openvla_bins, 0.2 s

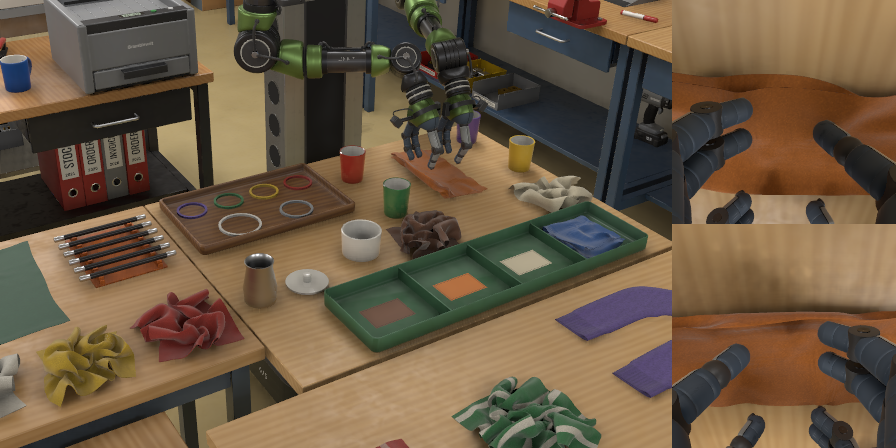R 208 -159 2162, 4 85 53, -53 -43 73, 46, tips 0 -32 146, 12 31 146, -12 31 147. L 282 -173 2200, -8 88 48, 44 46 -77, 41, tips 0 29 144, 12 -29 146, -12 -29 146. Base. Camera 1003, 1 -86 -50

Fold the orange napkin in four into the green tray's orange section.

128 129 129 128 128 128 94 128 128 128 128 128 128 128 128 128 128 128 128 128 128 128 92 128 128 128 128 128 128 128 128 128 128 128 128
